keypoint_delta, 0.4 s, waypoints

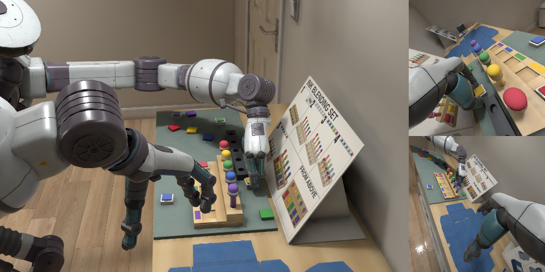R -75 472 596, 0 100 0, 74 0 68, 119, tips 21 -14 152, 30 130 154, 6 130 155. L 118 726 1087, 1 100 -6, -3 6 100, 17, tips 21 -31 154, 23 -82 155, 9 -54 85. Base. Camera 763, -1 48 88, 100 3 0

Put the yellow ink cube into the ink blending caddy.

R500500500t500500500i500500500 L499491500501500485501502515t501495499i500504499m500500498 B500500500
